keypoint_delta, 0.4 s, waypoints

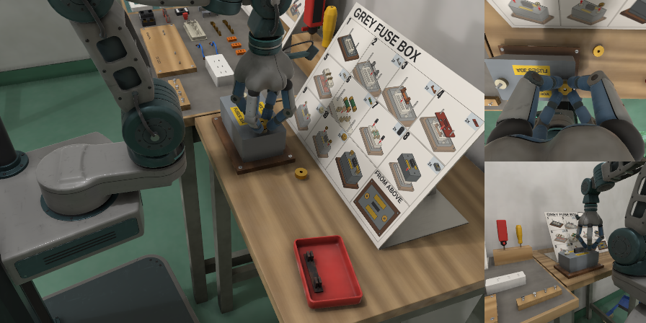R 40 533 743, 0 100 0, -43 0 -90, 19, tips 0 -19 156, 19 0 156, 0 19 156, -19 0 156. Base. Camera 633, 0 65 76, 100 0 0

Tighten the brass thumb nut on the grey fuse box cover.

R499498500501501483501501517t500509496i487500494m500487494r515500493 B500500500
